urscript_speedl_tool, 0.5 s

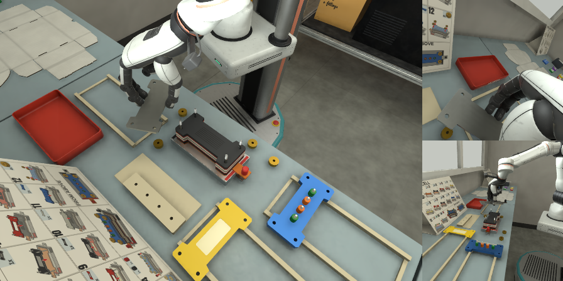R -125 439 429, -2 100 2, -98 -3 21, 48, tips 22 32 176, 33 101 178, 8 101 178, -14 60 80, -31 60 73. Base. Camera 561, 2 82 58, 100 -2 0

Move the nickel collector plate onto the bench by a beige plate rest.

speedl(in_tool([-0.027, 0.119, 0.142, 0.03, -0.05, 0.94]), a=5)
rq_move(192)
set_thumb([0.000, 0.000, 0.000])
set_index([0.000, 0.000, 0.000])
set_middle([0.000, 0.000, 0.000])
set_ring([0.000, 0.000, 0.000])
set_little([0.000, 0.000, 0.000])
set_base([0.000, 0.000, 0.000])
